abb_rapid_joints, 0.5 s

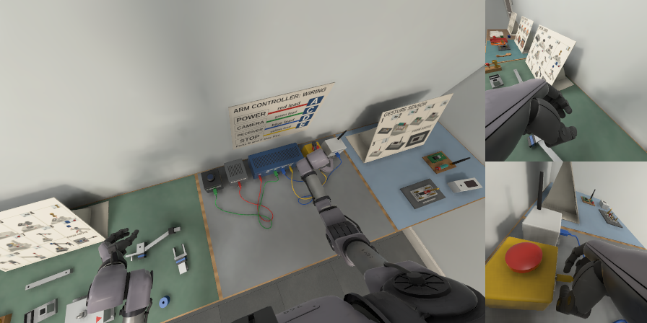R joints 7 19 73 -16 -78 116, 442 -529 833, 27 0 -96, -33 -94 -9, 11, tips 15 28 109, 23 65 110, 5 43 74, -11 40 66, -27 38 60. L joints -32 23 135 -12 -68 107, 358 371 1004, 55 -30 -78, -31 -94 14, 24, tips 15 -27 124, 22 -66 125, 5 -67 125, -11 -40 66, -27 -38 60. Torso joints 565. Base. Head -18 65. Camera 218 -19 1656, 40 -13 -91, -31 -95 0
T_ROB_R: MoveAbsJ [7.2,19.0,72.6,-16.0,-77.9,115.9], vmax, fine, tool0;
T_ROB_R: g_MoveTo 11.3;
T_ROB_R: Set_thumb [15.1,27.9,108.6];
T_ROB_R: Set_index [22.5,64.9,110.0];
T_ROB_R: Set_middle [5.0,43.5,74.2];
T_ROB_R: Set_ring [-11.3,40.1,65.9];
T_ROB_R: Set_little [-27.1,37.7,59.5];
T_ROB_L: MoveAbsJ [-32.0,23.0,134.8,-12.4,-67.7,107.1], vmax, fine, tool0;
T_ROB_L: g_MoveTo 23.9;
T_ROB_L: Set_thumb [15.1,-27.5,124.5];
T_ROB_L: Set_index [22.2,-66.2,125.4];
T_ROB_L: Set_middle [5.0,-66.5,124.8];
T_ROB_L: Set_ring [-11.3,-40.3,65.8];
T_ROB_L: Set_little [-27.1,-37.8,59.5];
Set_torso [565.2];
Set_base [0.0,0.0,0.0];
Set_head [-18.0,65.0];

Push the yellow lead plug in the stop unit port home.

T_ROB_R: MoveAbsJ [7.1,19.0,72.7,-16.0,-77.9,116.0], vmax, fine, tool0;
T_ROB_R: g_MoveTo 4.1;
T_ROB_R: Set_thumb [15.1,31.9,108.6];
T_ROB_R: Set_index [21.4,57.8,110.1];
T_ROB_R: Set_middle [5.0,43.5,74.3];
T_ROB_R: Set_ring [-11.3,39.7,65.9];
T_ROB_R: Set_little [-27.3,37.7,59.6];
T_ROB_L: g_MoveTo 24.3;
T_ROB_L: Set_thumb [14.3,-27.6,124.7];
T_ROB_L: Set_index [22.1,-66.6,125.9];
T_ROB_L: Set_ring [-11.4,-40.5,65.5];
T_ROB_L: Set_little [-27.3,-37.7,59.6];
Set_base [0.2,0.0,0.0];
